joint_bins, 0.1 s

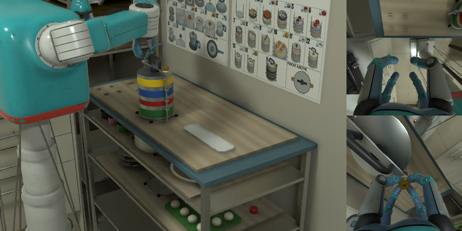R joints 94 2 -67 48 -95 94 155, 490 80 228, 1 0 -100, 2 100 0, 20, tips 0 -17 122, 17 0 122, 0 17 122, -17 0 122. L joints 98 88 -85 124 -72 84 4, 364 327 300, 1 0 -100, 65 -76 0, 38, tips 0 26 123, 26 0 123, 0 -26 123, -25 0 123. Torso joints 511. Base. Camera -493 -1446 750, 54 74 -39, 80 -60 -2

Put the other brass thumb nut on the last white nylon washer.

128 128 128 128 128 128 132 11 128 128 128 128 128 128 128 128 128 128 128 129 128 128 128 128 128 128 128 77 128 128 128 128 128 128 128 128 128 128 128 128 128 128 128 128
